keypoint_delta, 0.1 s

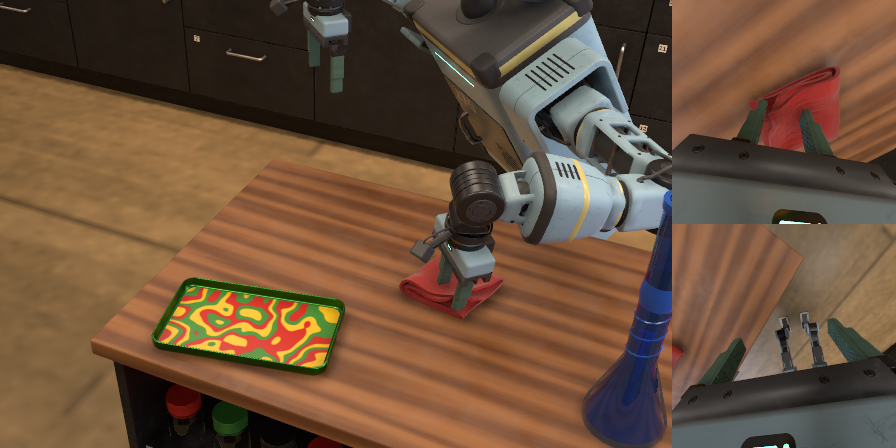R -13 686 1473, 0 100 0, -35 0 94, 110. L 192 859 1049, -6 98 17, -34 -19 92, 44. Camera 891, 1 57 82, 100 -1 0

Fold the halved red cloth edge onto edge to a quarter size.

R500500500 L499499504502503493502499492
